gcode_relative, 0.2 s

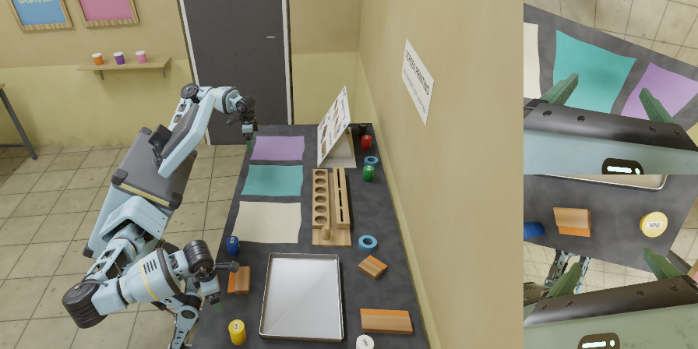R 365 -434 154, 5 22 -97, 30 -93 -19, 110. L 423 402 175, 0 0 -100, 0 100 0, 110. Base. Camera 619 -1171 1112, -8 81 -58, 100 4 -9

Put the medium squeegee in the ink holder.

T1 G91 G1 X2.0 Y9.2 Z-12.8 A1.4 B-1.5 C5.7 S110.0
